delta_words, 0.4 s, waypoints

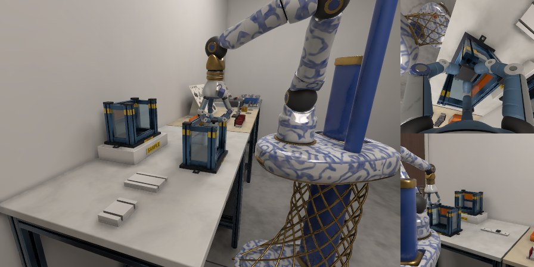R 49 166 732, -1 100 2, -94 -2 34, 31, tips 0 -23 131, 20 11 133, -21 12 133. Base. Camera 355, 0 28 96, 100 -1 0

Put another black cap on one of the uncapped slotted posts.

R left 3 down 3 near 11 tipright 1 close 15t500512494i477489483m524490483 B500500500
